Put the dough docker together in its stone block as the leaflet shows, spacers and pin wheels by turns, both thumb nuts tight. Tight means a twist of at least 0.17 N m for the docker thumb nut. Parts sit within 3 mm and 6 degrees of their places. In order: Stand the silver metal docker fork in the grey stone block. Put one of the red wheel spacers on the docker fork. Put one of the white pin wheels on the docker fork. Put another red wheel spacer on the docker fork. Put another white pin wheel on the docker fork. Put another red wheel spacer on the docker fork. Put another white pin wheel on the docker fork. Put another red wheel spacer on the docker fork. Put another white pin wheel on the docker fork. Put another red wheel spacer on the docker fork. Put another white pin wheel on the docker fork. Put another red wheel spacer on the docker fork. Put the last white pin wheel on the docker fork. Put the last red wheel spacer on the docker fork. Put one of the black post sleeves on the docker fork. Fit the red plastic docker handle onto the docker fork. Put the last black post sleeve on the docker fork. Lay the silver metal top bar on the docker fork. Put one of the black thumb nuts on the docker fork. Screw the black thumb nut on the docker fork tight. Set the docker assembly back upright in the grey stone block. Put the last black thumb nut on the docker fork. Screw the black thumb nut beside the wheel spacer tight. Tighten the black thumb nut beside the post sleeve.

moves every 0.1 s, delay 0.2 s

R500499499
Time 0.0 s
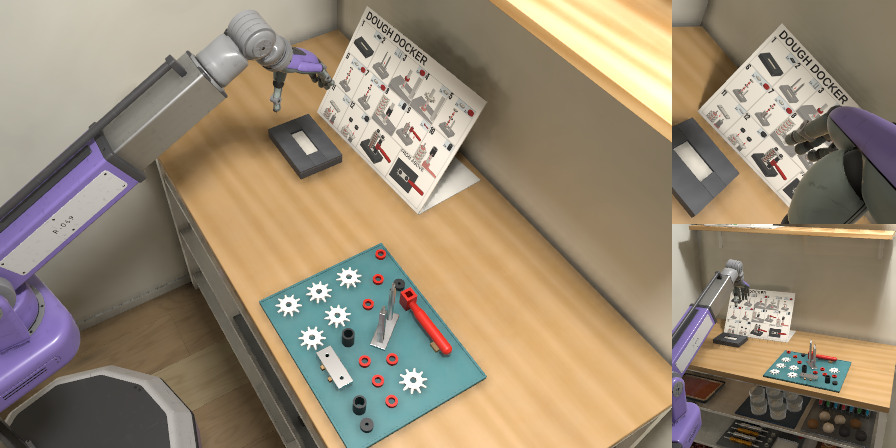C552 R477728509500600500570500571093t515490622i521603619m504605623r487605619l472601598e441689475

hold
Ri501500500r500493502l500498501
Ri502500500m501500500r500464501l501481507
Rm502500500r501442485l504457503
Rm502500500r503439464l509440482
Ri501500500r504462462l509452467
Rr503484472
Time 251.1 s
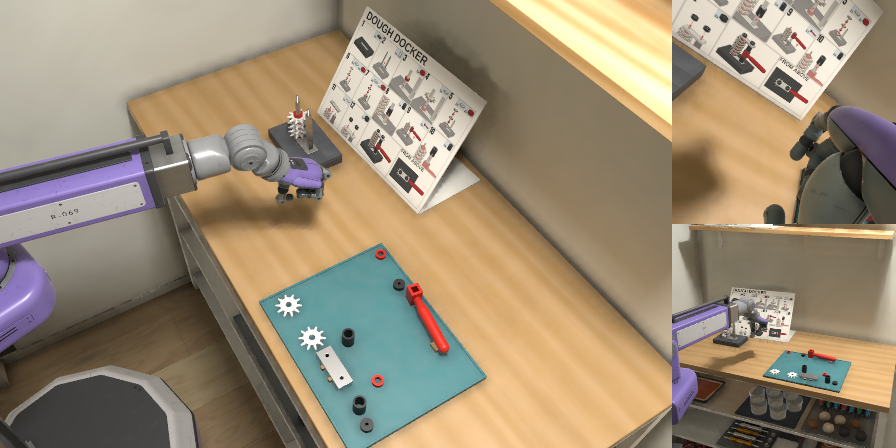C552 R480766469500600500591500541024t516518606i516578605m506536587r491531578l482532570e432716447

R503508456
R504508457499502500500
R503509457499502500500
R502509456500502500500
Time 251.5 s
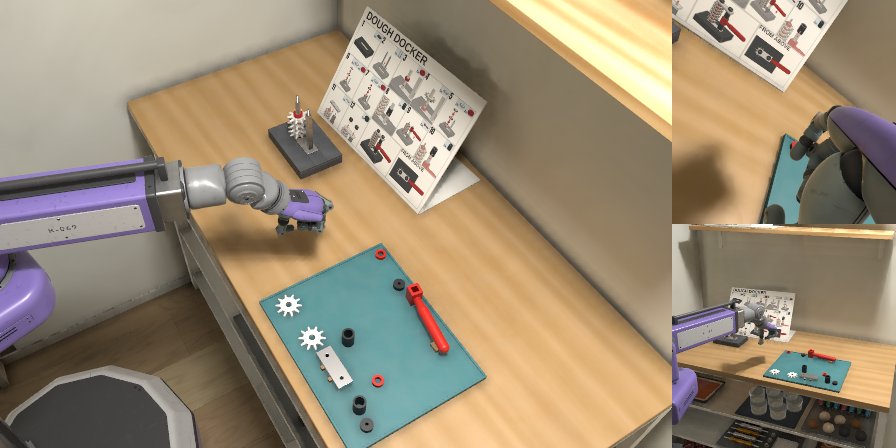C552 R481770451500600500592500538024t516518606i516578605m506536587r491531578l482532570e432719433

R502509455500502500500
R503509455499502500500
R503509456499502500500
R503509457499502500500
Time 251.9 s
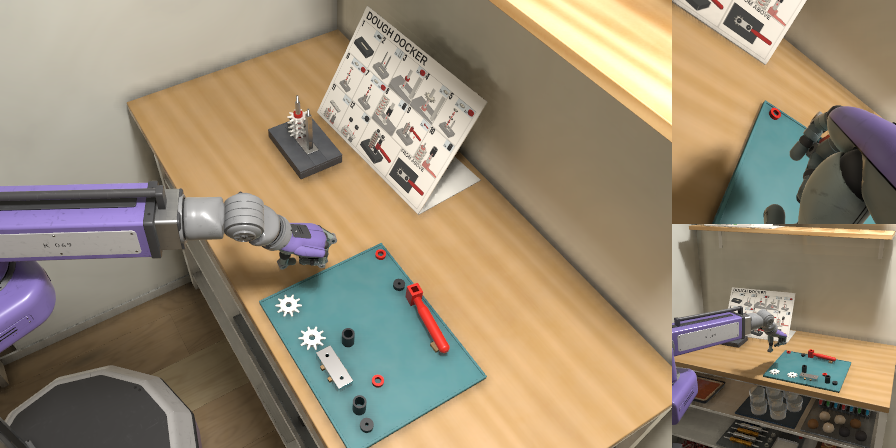C552 R482773433500600501593500536024t516518606i516578605m506536587r491531578l482532570e432722420

R503509459500502500500
R503509461500502500500
R502512467499502500500
R502517474
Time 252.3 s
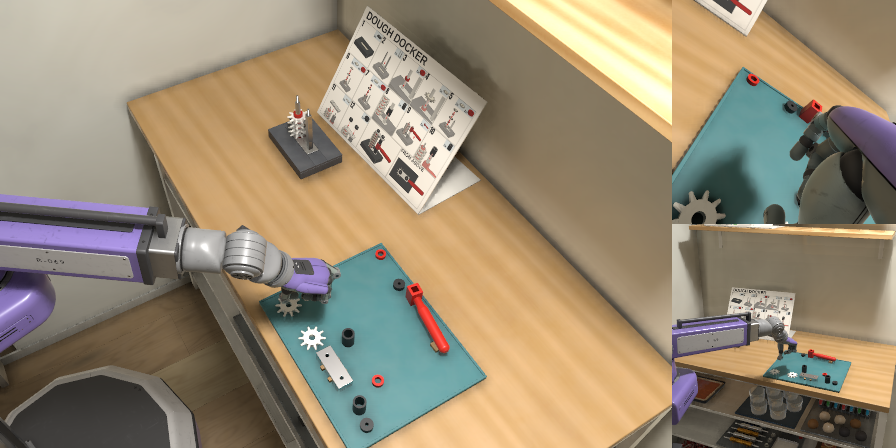C552 R484777416500600501594500533024t516518606i516578605m506536587r491531578l482532570e434725406

R501520481
R501521484
R500520489
R500517493
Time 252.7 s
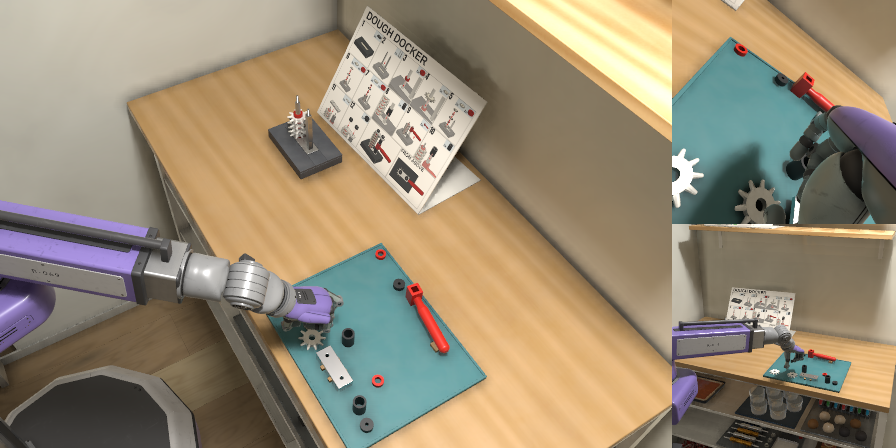C552 R485785406500600500595500532024t516518606i516578605m506536587r491531578l482532570e435730398

R500515498
R500514500
R500509501
hold
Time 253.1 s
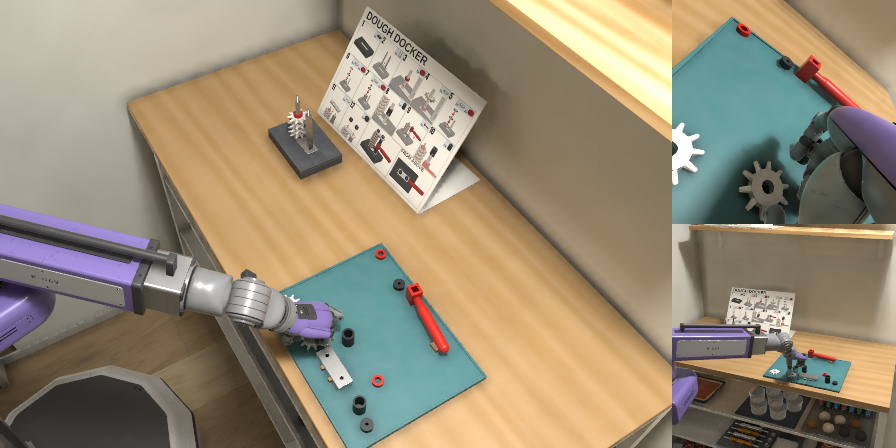C552 R485792403500600500595500532024t516518606i516578605m506536587r491531578l482532570e436736395

hold
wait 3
R499500501
hold
R500500501
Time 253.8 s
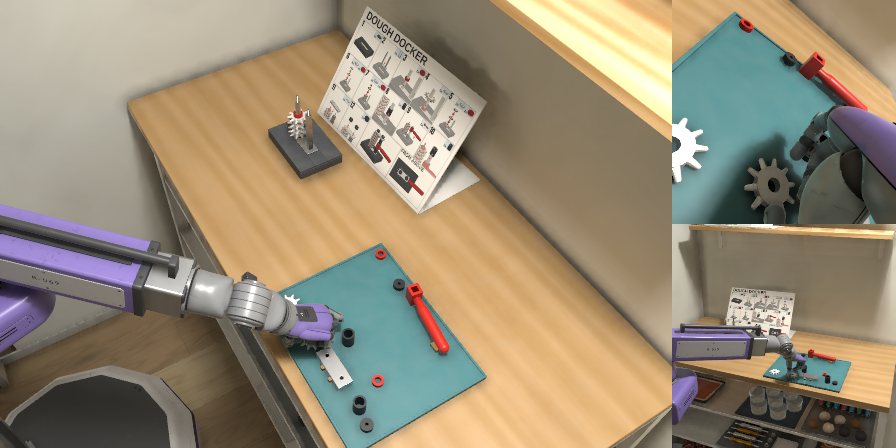C552 R485793404500600500595500532024t516518606i516578605m506536587r491531578l482532570e436738395

hold
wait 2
R498501500
R496504500
R496506500
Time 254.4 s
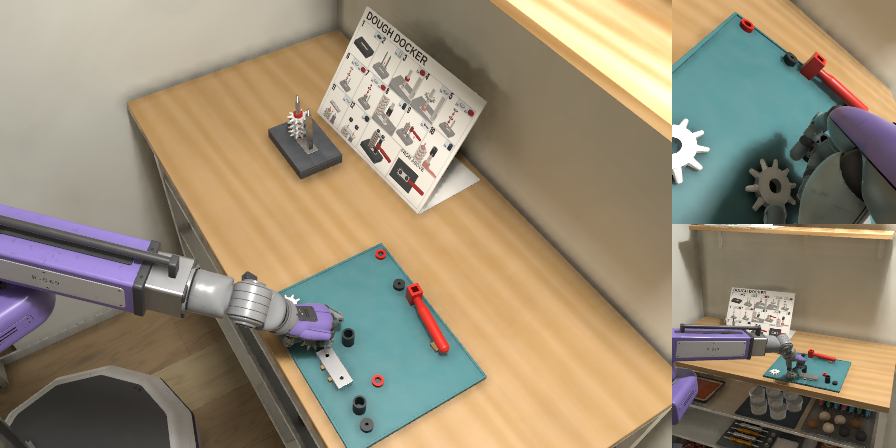C552 R486794404500600500595500532024t516518606i516578605m506536587r491531578l482532570e436738395

R498506500
R499506500
R499506500
hold
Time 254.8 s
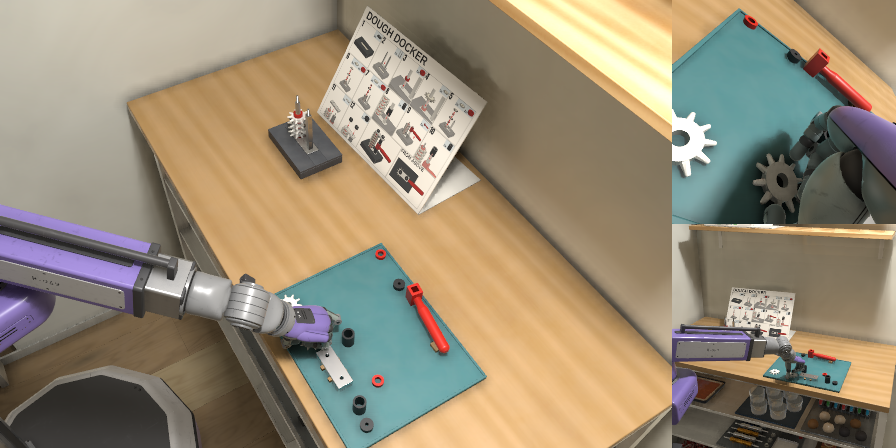C552 R484796404500600500595500532024t516518606i516578605m506536587r491531578l482532570e435740395

R500501500
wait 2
Rt501503499i500497501
Rt501504498i500495500
Rt501504498
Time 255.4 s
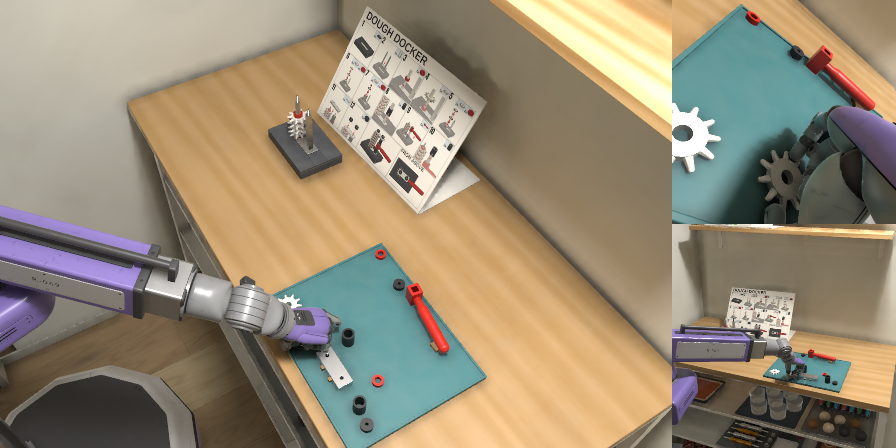C552 R484797404500600499595500532024t516518606i516578605m506536587r491531578l482532570e435741395

Rt501504499i501495500
Rt501505499i501495500
hold
Ri500495500
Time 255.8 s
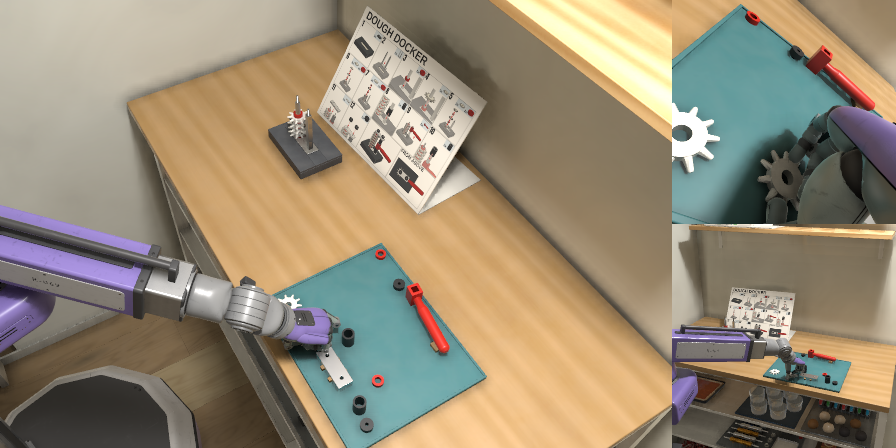C552 R484797404500600500595500532018t517522604i517574605m506536587r491531578l482532570e435741395

hold
hold
Ri501495500
hold
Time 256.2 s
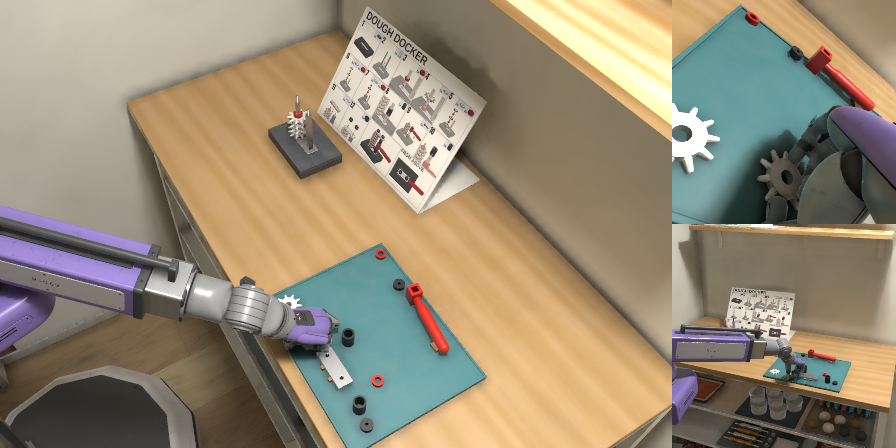C552 R484797404501600500595500532016t517523604i517573606m506536587r491531578l482532570e435741395

Rt500499500
Ri501494499
hold
Ri500494499
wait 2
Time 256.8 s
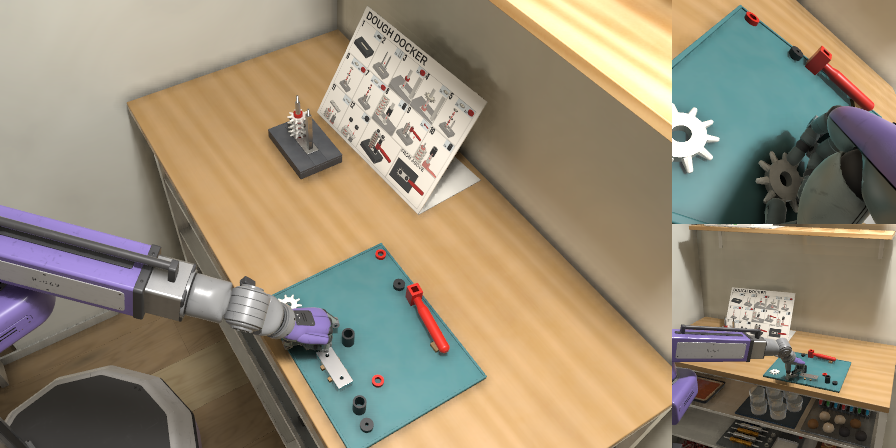C552 R484797404501600500595500532017t517522605i517571606m506536587r491531578l482532570e435741395

Ri501495499
hold
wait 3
R499497501
R500494501t499503499i500497499m500500499r500500499l501500500
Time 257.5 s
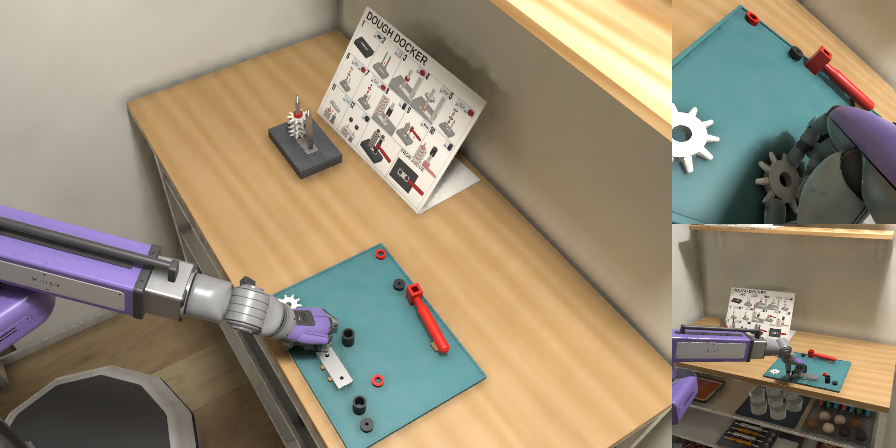C552 R484797404500600500595500532017t517521605i517570606m506536587r491531578l482532570e435741395

R500491501m500499496r500499496l501500497
R500489502m500498496
R499487504i501496498m500498496r500499496l501499496
R499484505m500498496r500499496
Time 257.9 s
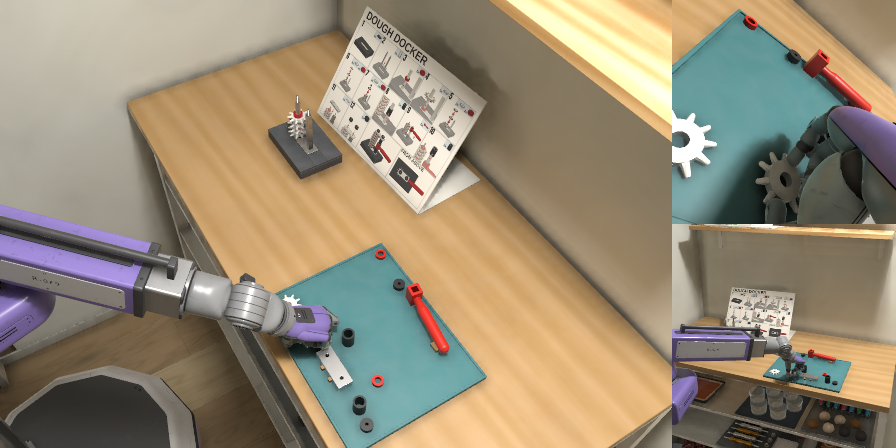C552 R484795404500600500595500532016t517522605i517571606m507536584r491531576l482532568e435740396

R499481506
R499480508t500503499m500500497r500499496l501500499
R499482511
R499485516500499500500
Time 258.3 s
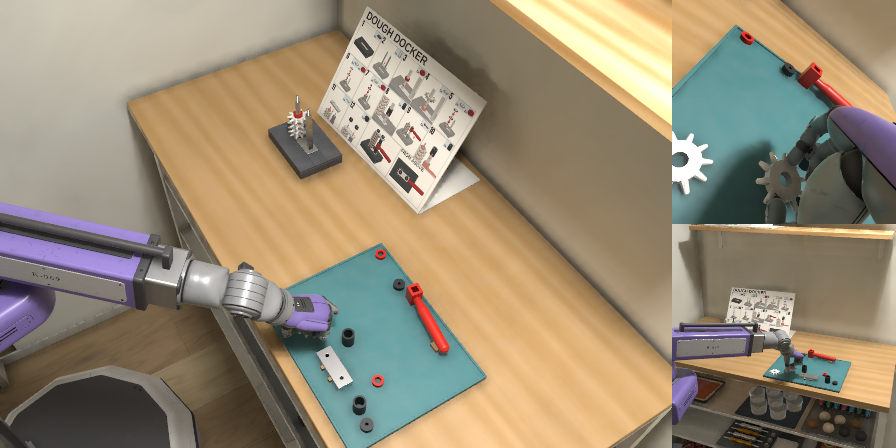C552 R484788406500600499595500532015t517522605i517571606m507534580r492530573l482531565e434735397

R498489523500498500500
R498492529500498500500
R497494533500498500500
R497494534500498499500
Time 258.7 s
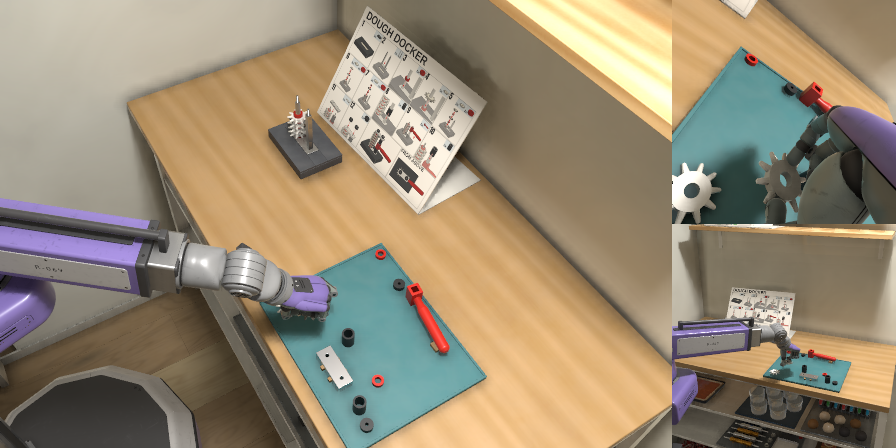C552 R484783414500600499594500533015t517522605i517571605m507534578r492529571l483531564e434730402

R497493534500498499500
R496492534500497499500
R497493533
R497493533501498500500
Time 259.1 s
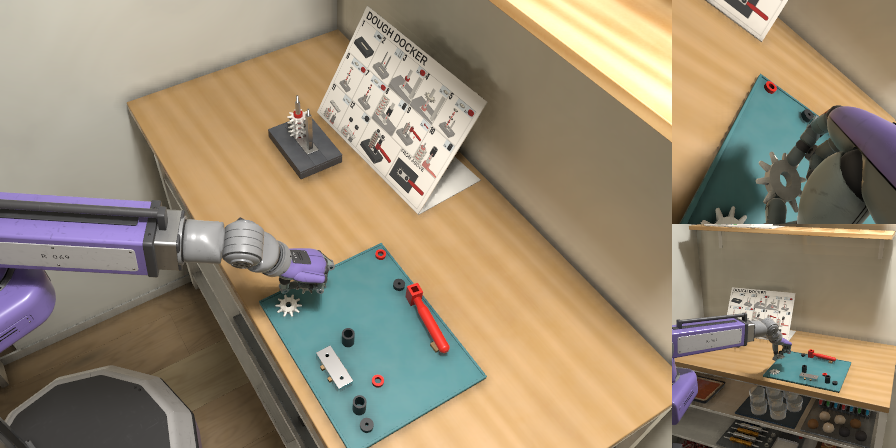C552 R482780428501600498593500536015t517522605i517571605m507534578r492529571l483531564e432728413

R498493533501498500500
R497493534500497499500
R496494534500497499500
R495494534
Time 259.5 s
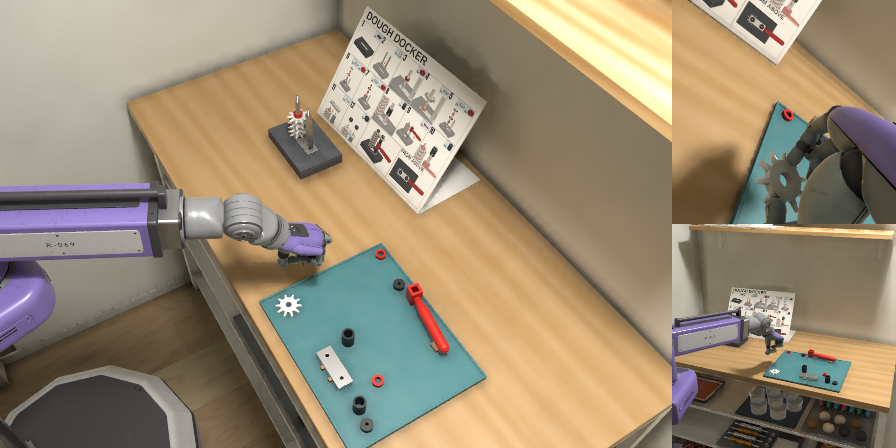C552 R481777441501600499592499539015t517522605i517571605m507534578r492529571l483531564e431725423

R496494534500498500500
R497494534500497499500
R498494534
R497493534501498499500
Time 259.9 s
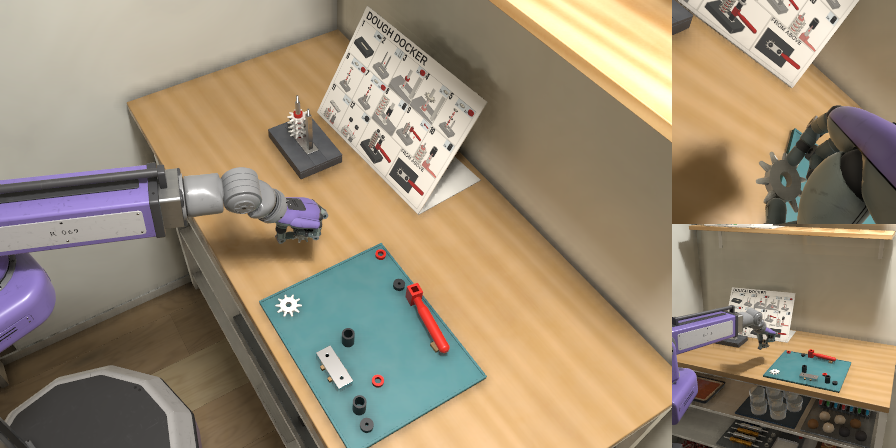C552 R479775455502600498591499542015t517522605i517571605m507534578r492529571l483531564e430724433

R497493533500497500500
R497493533500497500500
R496494533
R495494534501498499500
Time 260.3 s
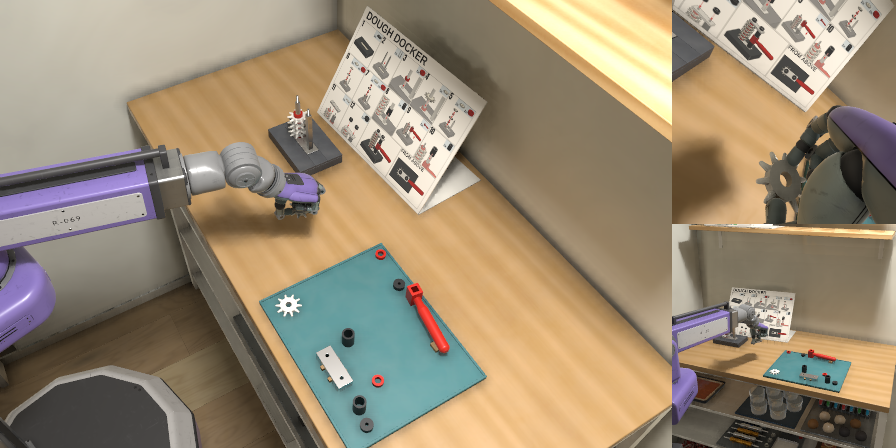C552 R478773469503600498589498545015t517522605i517571605m507534578r492529571l483531564e429722444

R496494533500497499500
R497494532
R497495530500498500500
R497495526501498500500
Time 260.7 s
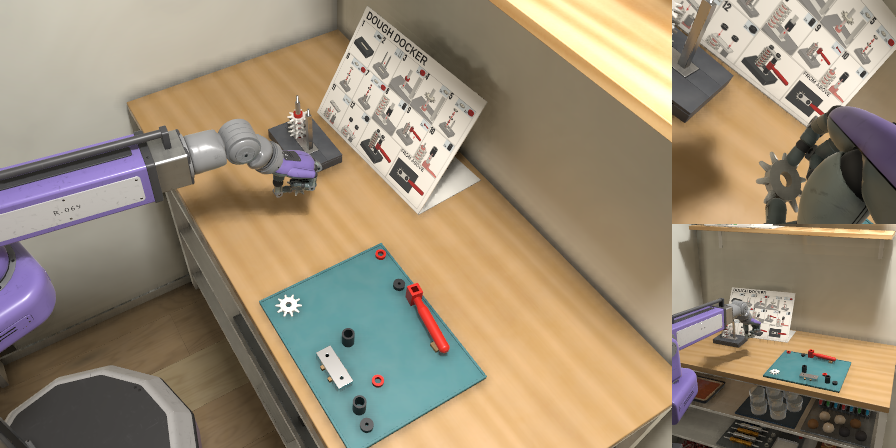C552 R476770483504600497588498548015t517522605i517571605m507534578r492529571l483531564e429720455

R498495521
R499496517500499499500
R499497514500499499500
R499497510
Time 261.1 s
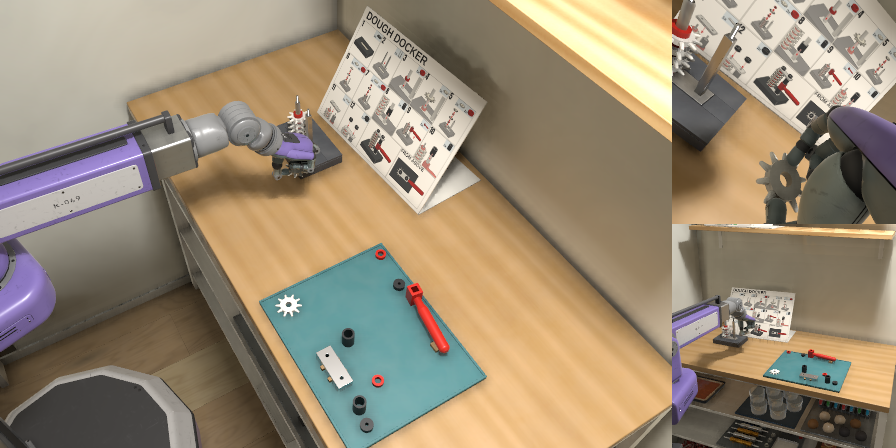C552 R475769493504600498587497549015t517522605i517571605m507534578r492529571l483531564e429719464

R499497505501499500500
hold
hold
hold
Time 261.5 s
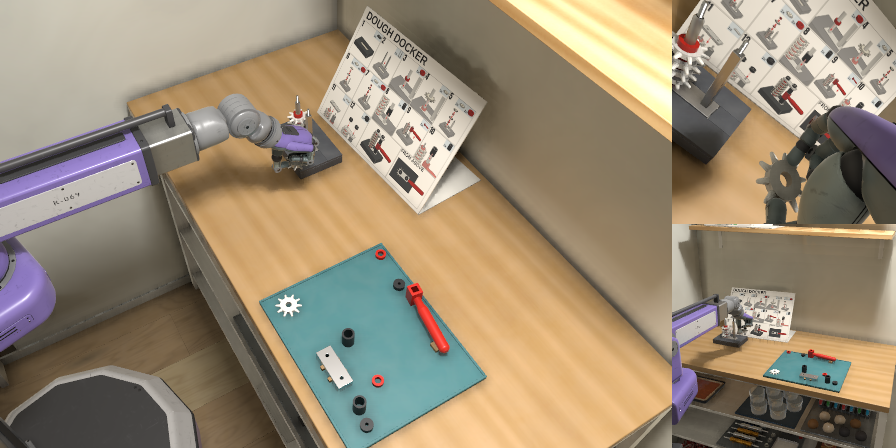C552 R475768497505600498586497551015t517522605i517571605m507534578r492529571l483531564e428718467

hold
R500500499
hold
hold
R500499498
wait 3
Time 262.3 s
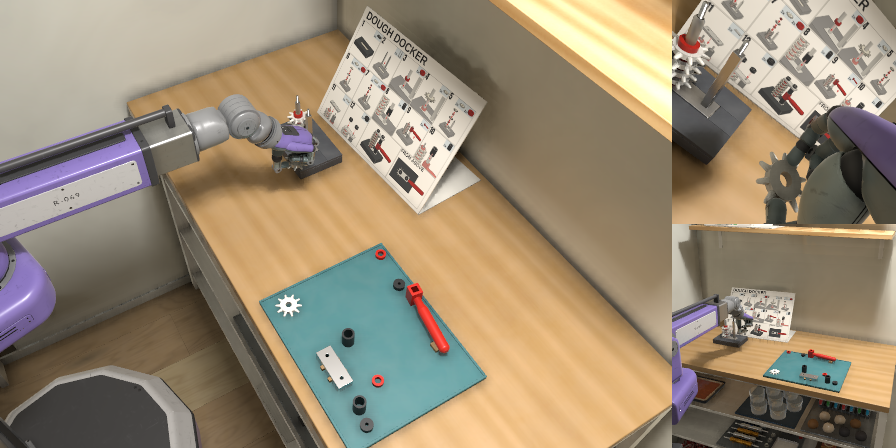C552 R475768496505600498586497551015t517522605i517571605m507534578r492529571l483531564e429718467

R499497505
R498494510
R498492515
R498490518
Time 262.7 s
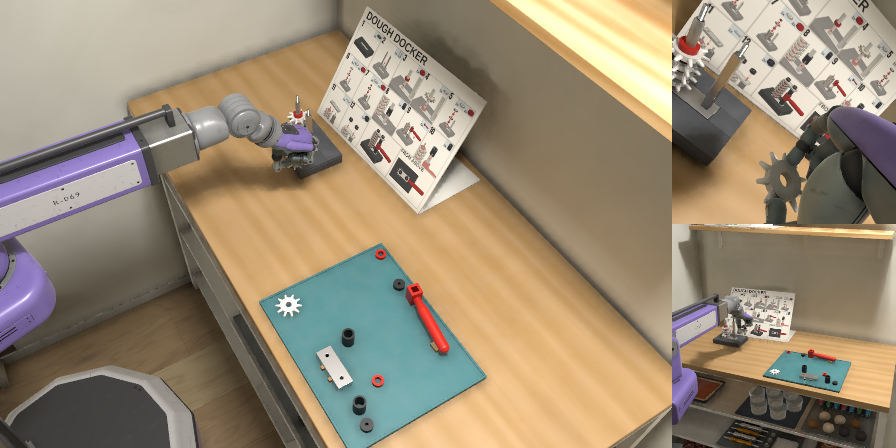C552 R475767498505600498586497551015t517522605i517571605m507534578r492529571l483531564e429718468

R498488521
R498486524
R497485527
R497485530
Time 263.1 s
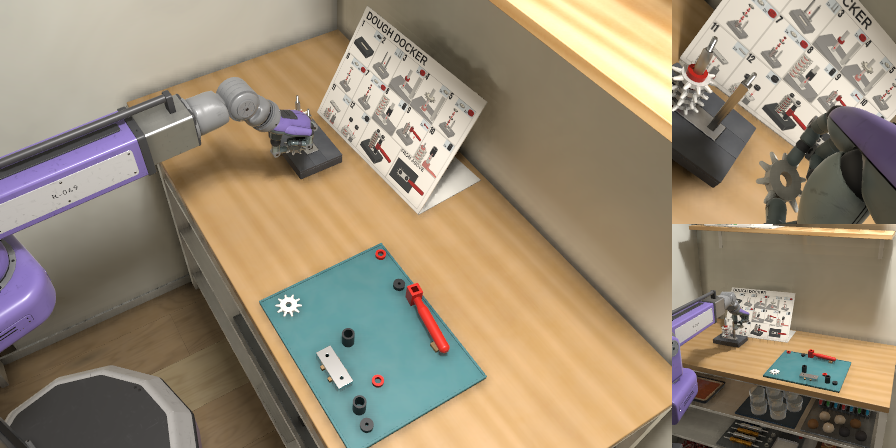C552 R474763506505600498586497551015t517522605i517571605m507534578r492529571l483531564e428715474

R498487529
R499489528
R500494526
R500498526
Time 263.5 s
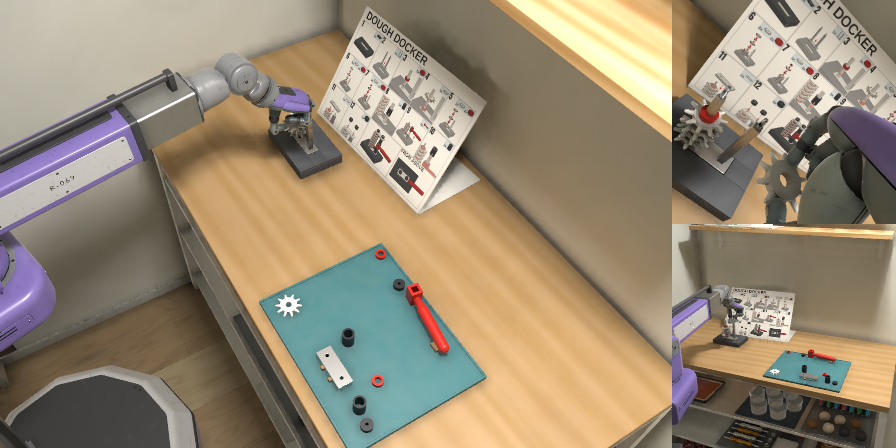C552 R473758518505600498586497551015t517522605i517571605m507534578r492529571l483531564e428710484

R501499526
R502499526
R503499526
R502500526
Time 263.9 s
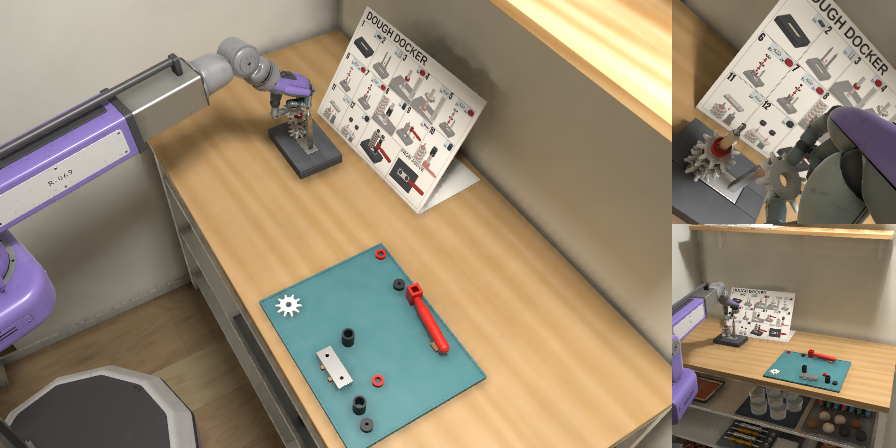C552 R473757529505600498586497551015t517522605i517571605m507534578r492529571l483531564e429709494

R501500524
R501500521
R501500516
R501501511
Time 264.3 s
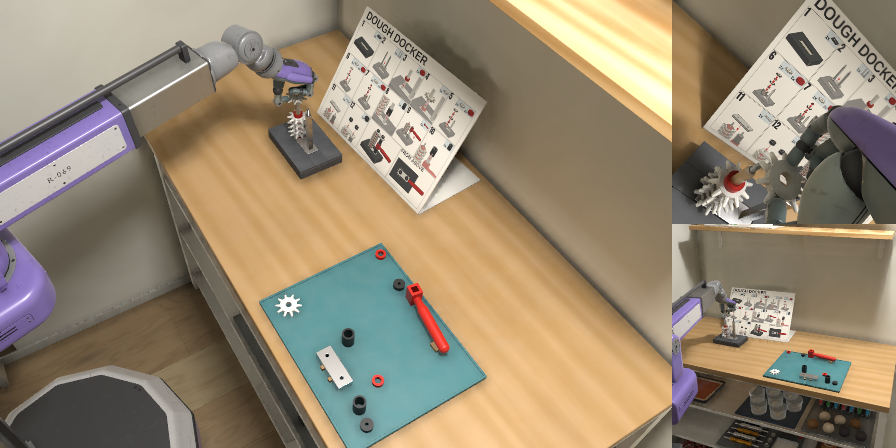C552 R474757539505600498586497551015t517522605i517571605m507534578r492529571l483531564e431709504

R500503505
R500505502
hold
hold
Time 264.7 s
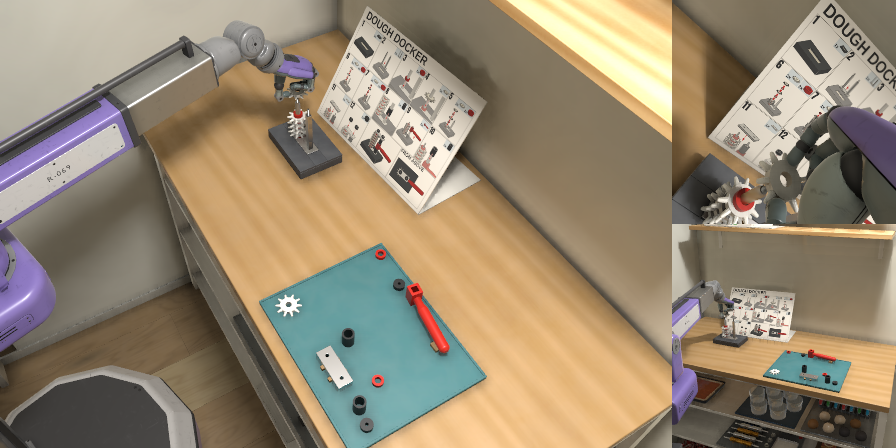C552 R474759544505600498586497551015t517522605i517571605m507534578r492529571l483531564e432710509

hold
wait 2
R499502498500500501500
R499505498500500502500
R499507498501500502500
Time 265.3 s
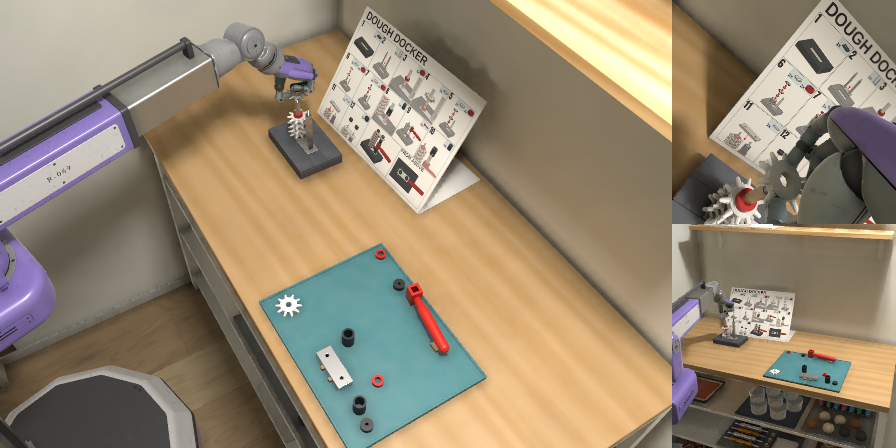C552 R474759544505600498586497551015t517522605i517571605m507534578r492529571l483531564e432711509

R499508499
R500508499
R500507499
R500505498
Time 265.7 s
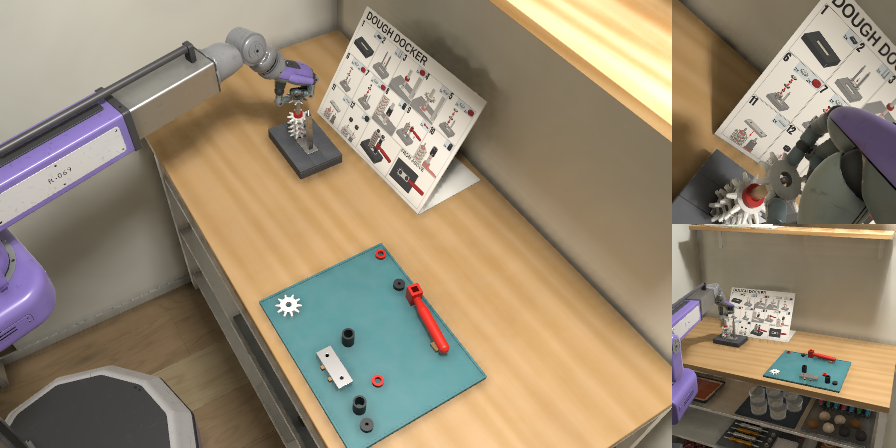C552 R474763544503600499586498551015t517522605i517571605m507534578r492529571l483531564e432713509

R499504498
R500504499
R500505499
hold
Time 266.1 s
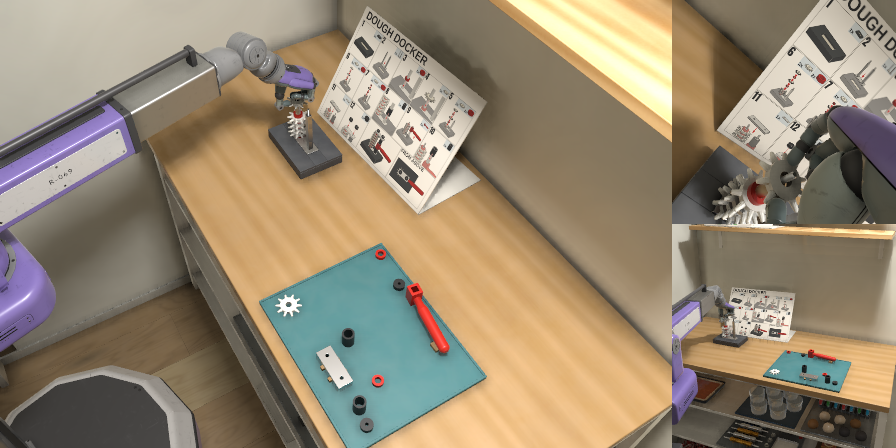C552 R474765543503600499586498551015t517522605i517571605m507534578r492529571l483531564e432716509

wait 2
Rl501500500
Rt500501499i500499499m500500502r500501500l501501502
Rt499497501i499504500m500501506r500501503l500501505
Rt499495501i499508500m500502507r500500505l500501506
Ri499508500m500502506r499500504l500501506
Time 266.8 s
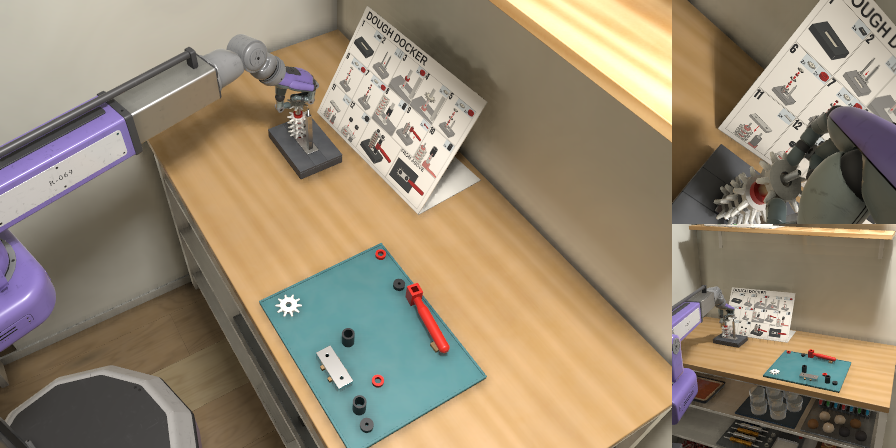C552 R474767544503600499586498551015t517522605i517571605m507534580r492530572l483531564e432717509

Rr499501503l500501502
Rl500501502
hold
hold
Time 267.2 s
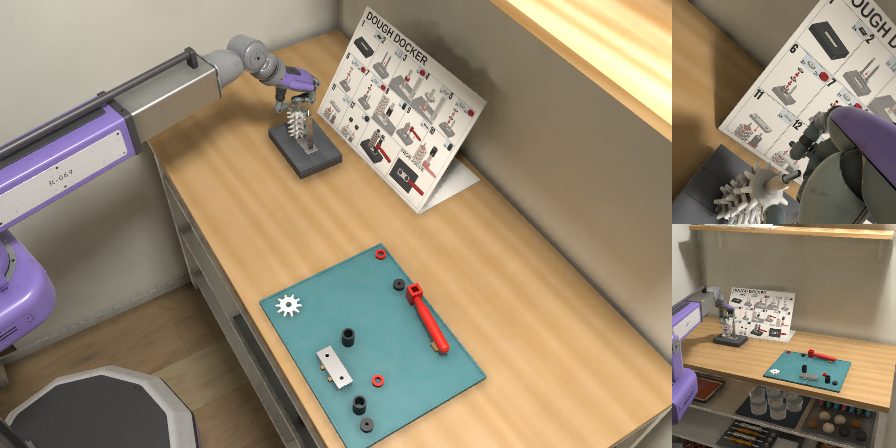C552 R474767544503600499586498551025t516518606i516579605m507536587r491531578l482532570e432717509

Ri500499500
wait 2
R499491499t500503499i500497500
R499483499t501504498i501495500
R500477498t501504498
R501476495500502500500t500501500i500499500
R504482485500506501500t500503499i500497499m500499497r500499497l501500498
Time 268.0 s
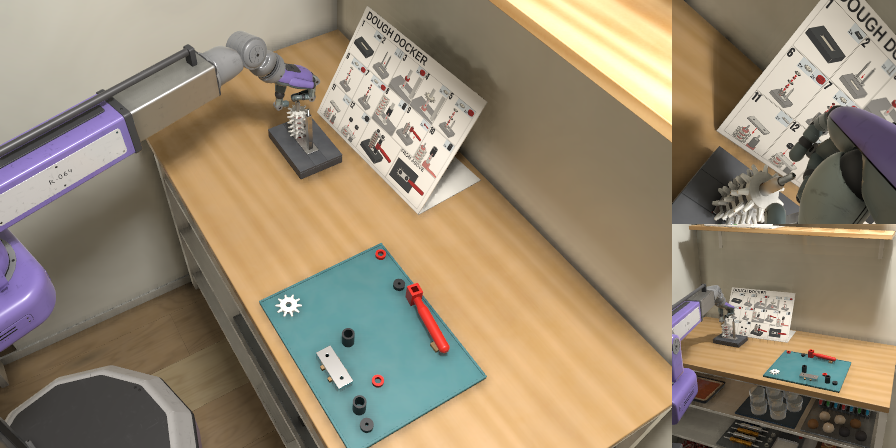C552 R474764544503600499586498551021t516520605i516576605m507536587r491531578l482532570e432714509

R507488474500510501500t500501500i500499500m499500500r500500499l500500501
R509493465501514501500t500503499i500497499m500500499r500500498l501500499
R510495460501517501500t501500500i500499501m500501502r500500501l500500502
R511497457500518501500t500502500i500498500m500501500r500500499l501500500
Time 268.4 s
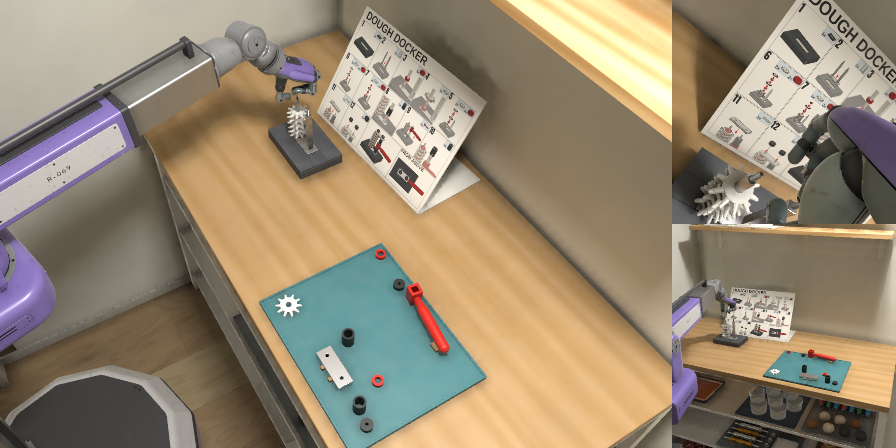C552 R475757538502600499590499544016t517523604i517573605m506535585r491531577l482532569e433708506

R511499455500518501500t500499500i500500501m500501501r500500501l500500501
R510502454500518501500m500500501
R509504455500518500500t500499500
R509506455499517500500
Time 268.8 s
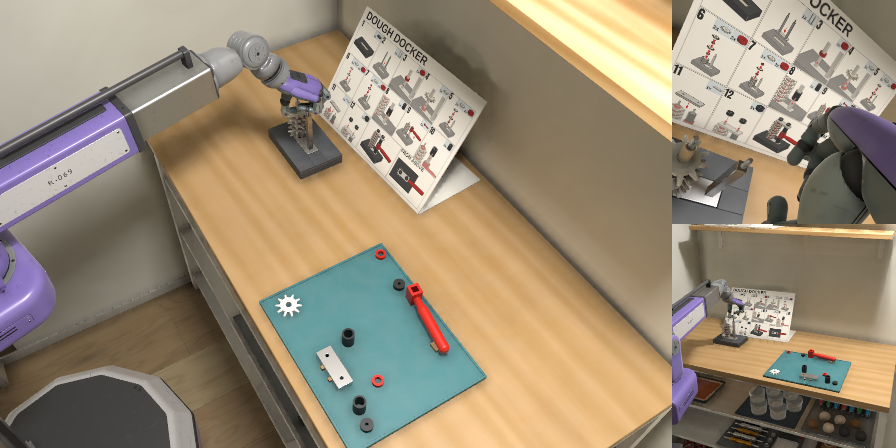C552 R480756522500600500598500521015t517524604i517572605m506536586r491531578l482532570e434707496

R509506455499517500500
R509507456499517500500
R509507458499517500500
R510507457499517500500
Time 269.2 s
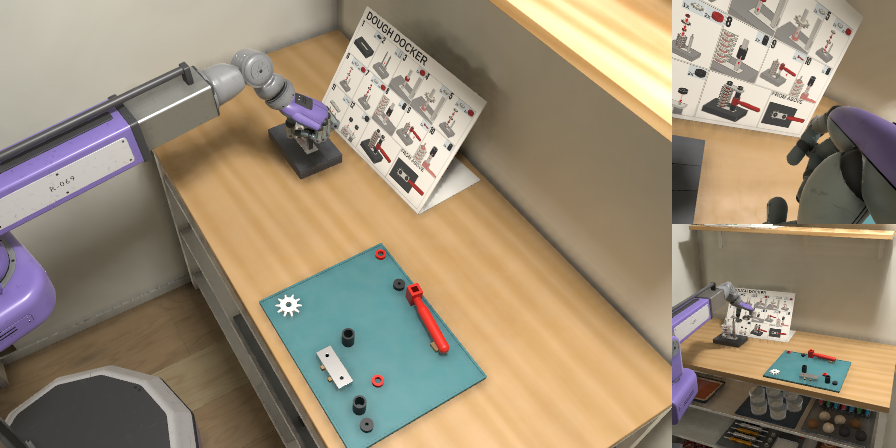C552 R484758504499600500600501497016t517523604i517572606m506536587r491531579l481532570e436709486

R510506457499517500500
R510507457500517500500
R510508457500517500500
R509507457499517500500
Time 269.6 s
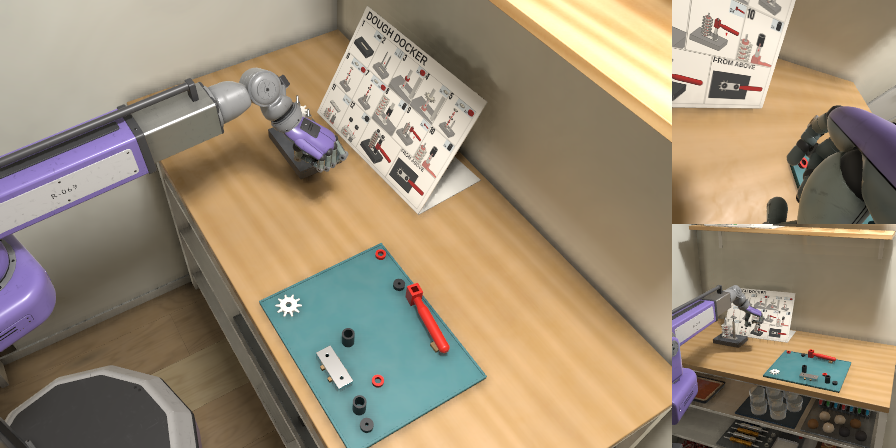C552 R488761487499600500596501473016t517523604i517572606m506536587r491531579l481532570e439712477

R509506456499517500500
R510506457499517500500
R510506456499517500500
R511506456499517499500
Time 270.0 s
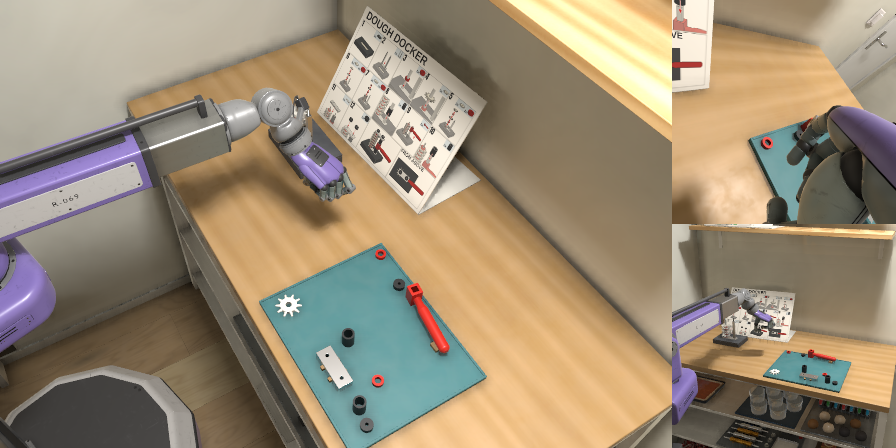C552 R493764469499600500587501451016t517523604i517572606m506536587r491531579l481532570e444714468

R511506456500516500500
R511507456500517500500
R510507456499517500500
R510508456499517500500
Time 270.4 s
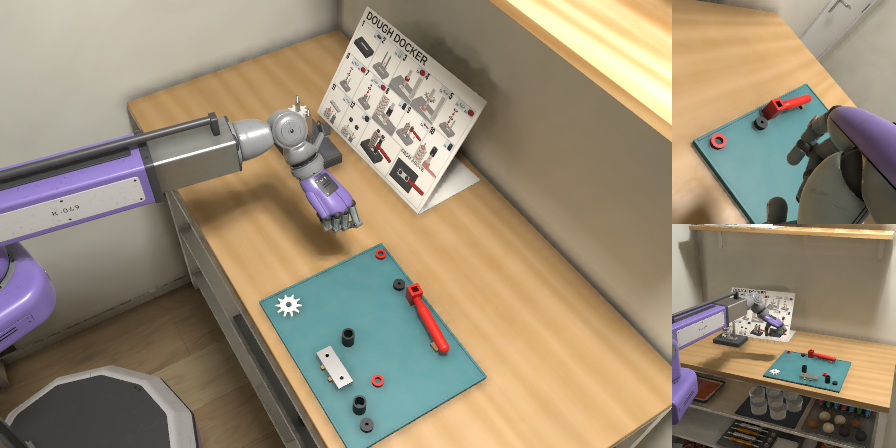C552 R498767452500600501573501432016t517523604i517572606m506536587r491531579l481532570e451717458

R510508457499517500500
R511508457499517500500
R511508458499517500500
R511508457500517500500
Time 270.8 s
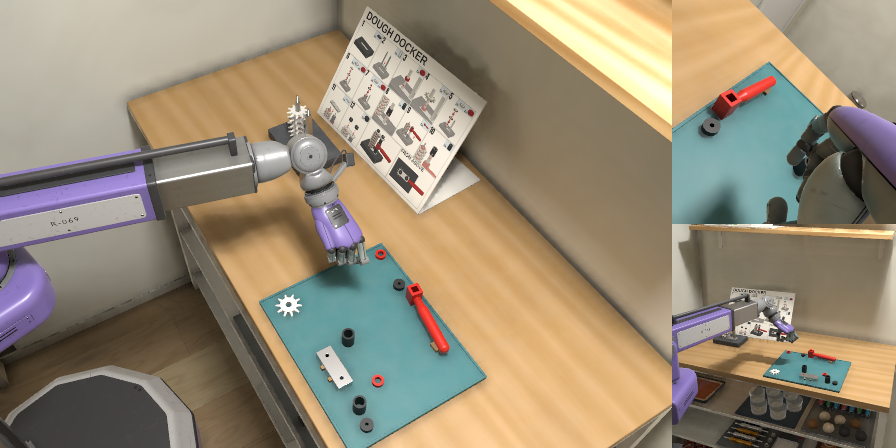C552 R502771434499600501555501416016t517523604i517572606m506536587r491531579l481532570e460720448

R510508457500517500500
R509507458499516500500
R509506458499517500500
R509505457499517500500
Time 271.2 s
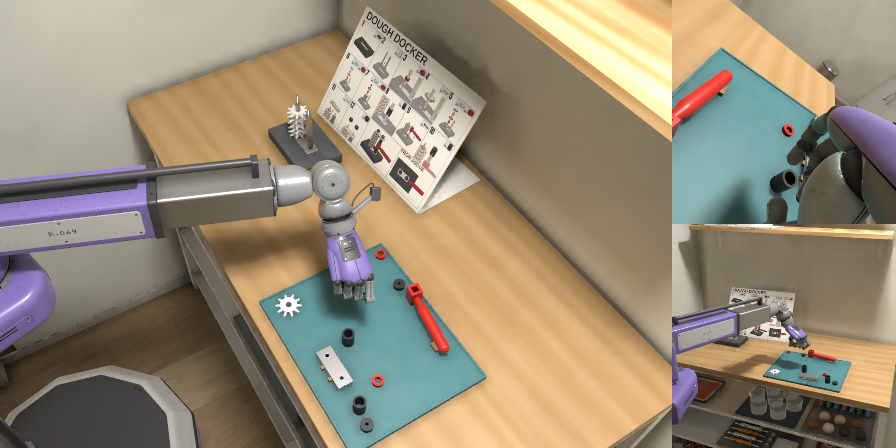C552 R507774416499600501533501406016t517523604i517572606m506536587r491531579l481532570e470723437

R510506456500517500500
R510506457500516500500
R509507459499514500500
R507511467499510500500
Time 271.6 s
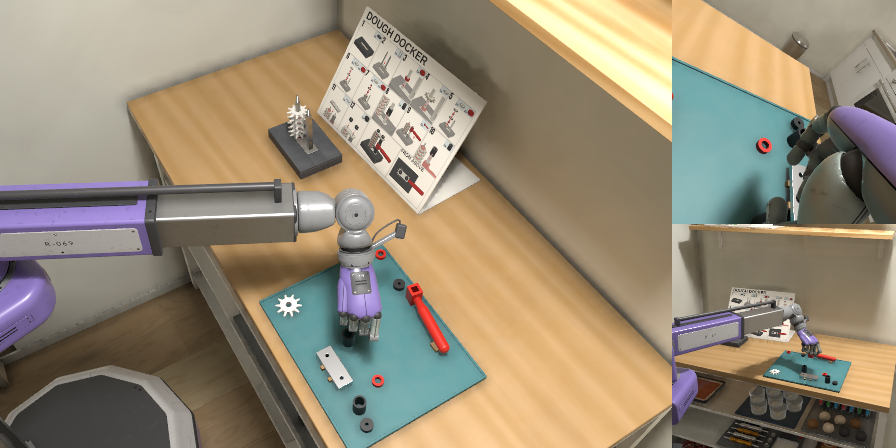C552 R511777399499600501510501401016t517523604i517572606m506536587r491531579l481532570e480725424

R505516476
R504518482
R504519483
R503518489
